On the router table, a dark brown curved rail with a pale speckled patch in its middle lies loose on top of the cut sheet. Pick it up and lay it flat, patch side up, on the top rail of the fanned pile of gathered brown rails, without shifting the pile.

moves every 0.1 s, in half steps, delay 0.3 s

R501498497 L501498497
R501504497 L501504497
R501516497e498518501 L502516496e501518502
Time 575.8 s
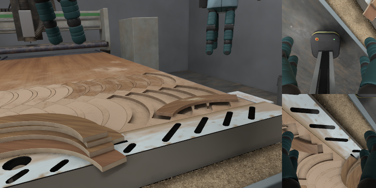C517 R552516386495600501458499409112t519434631i519566631m481566631r481434631e609432345 L470503305498600499537502593112t519566631i519434631m481434631r481566631e478471233

R502534496e498536501 L502536496e501536502
R501552497e499552503 L501554497e500554500
R501564497e498558504 L501564497e500562500
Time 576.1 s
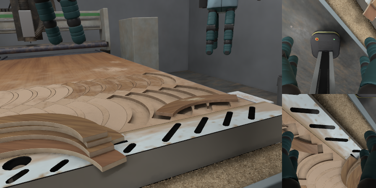C517 R552516386495600501458499409112t519434631i519566631m481566631r481434631e608432345 L470503305498600498537502593112t519566631i519434631m481434631r481566631e478471233

R501568497e497560507 L501568497e498564501
R501560497e498558504 L501562497e500560500
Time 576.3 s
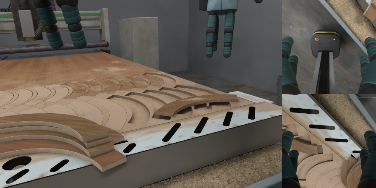C517 R552518386495600501458498409112t519434631i519566631m481566631r481434631e608434345 L470505305498600498537502593112t519566631i519434631m481434631r481566631e478473233

R502556496e499558503 L502558496e501558502
R502554496e498558501 L502554496e501556502
